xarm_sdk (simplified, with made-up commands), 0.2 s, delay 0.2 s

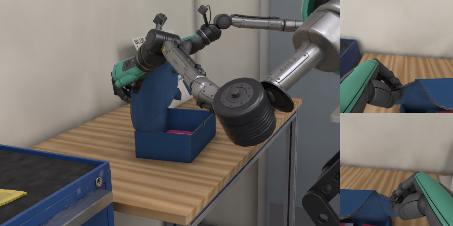R 610 -146 201, 5 64 -77, 100 -7 1, 0, tips 15 40 124, 22 52 125, 3 53 125, -12 53 121, -27 49 109. L 568 156 202, 24 -59 -77, -93 -37 -1, 0, tips 15 -38 124, 20 -51 125, 4 -52 125, -13 -53 122, -28 -49 109. Base. Camera -140 1225 484, 47 -84 -26, -88 -48 -3
right.set_servo_cartesian([610.3, -146.4, 201.4, 179.0, -39.7, 86.8])
right.set_gripper_position(0)
right.move_thumb(15.0, 39.5, 124.0)
right.move_index(21.7, 52.0, 125.2)
right.move_middle(3.1, 52.6, 125.3)
right.move_ring(-12.0, 53.2, 121.4)
right.move_little(-27.4, 48.8, 109.0)
left.set_servo_cartesian([568.2, 156.2, 202.1, -179.4, -39.7, -69.0])
left.set_gripper_position(0)
left.move_thumb(14.8, -38.1, 123.9)
left.move_index(20.2, -50.5, 125.2)
left.move_middle(3.5, -51.8, 125.2)
left.move_ring(-12.6, -52.6, 121.6)
left.move_little(-27.5, -48.8, 109.4)
base.move(0.0, 0.0, 0.0)

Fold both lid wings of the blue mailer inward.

right.set_servo_cartesian([597.8, -139.6, 200.2, 183.9, -40.3, 61.6])
right.move_thumb(17.0, 58.1, 116.4)
right.move_index(19.9, 42.2, 120.4)
right.move_middle(4.1, 45.2, 121.7)
right.move_ring(-12.4, 50.9, 120.7)
right.move_little(-27.5, 49.5, 109.0)
left.set_servo_cartesian([557.6, 147.2, 201.3, -183.6, -39.6, -44.3])
left.set_gripper_position(4)
left.move_thumb(17.4, -55.6, 117.4)
left.move_index(19.8, -40.4, 121.1)
left.move_middle(4.1, -46.8, 122.8)
left.move_ring(-11.9, -49.5, 120.1)
left.move_little(-27.6, -48.5, 109.4)
base.move(-0.1, -0.1, 0.0)
